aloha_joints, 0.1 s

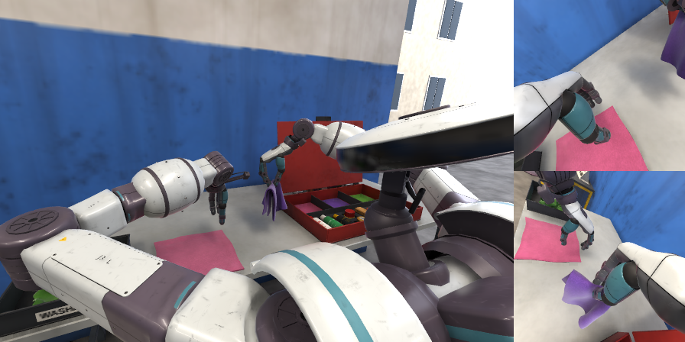R joints 133 46 -78 97 98 -69 -3, 788 -107 1039, 0 0 -100, 57 82 0, 4, tips 21 40 154, 30 65 155, 6 65 155. L joints 127 46 -82 111 61 -78 64, 785 115 932, 0 -4 -100, -100 6 0, 65, tips 21 -15 154, 30 -101 155, 6 -100 155. Torso joints 280. Base. Camera -59 343 1361, 87 -40 -28, -41 -91 2
[2.211, 0.808, -1.438, 1.942, 1.070, -1.363, 1.113, 0.55, 0.021, -0.015, 0.154, 0.030, -0.101, 0.155, 0.006, -0.100, 0.155, 2.316, 0.799, -1.361, 1.693, 1.719, -1.204, -0.044, 0.03, 0.021, 0.040, 0.154, 0.030, 0.065, 0.155, 0.006, 0.065, 0.155, 0.280, 0.000, 0.000, 0.000]

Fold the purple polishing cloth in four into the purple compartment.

[2.211, 0.808, -1.438, 1.943, 1.070, -1.364, 1.114, 0.55, 0.021, -0.014, 0.153, 0.030, -0.101, 0.155, 0.006, -0.101, 0.155, 2.319, 0.816, -1.359, 1.706, 1.699, -1.197, -0.019, 0.00, 0.023, 0.057, 0.149, 0.029, 0.055, 0.151, 0.006, 0.060, 0.152, 0.280, 0.000, 0.000, 0.000]
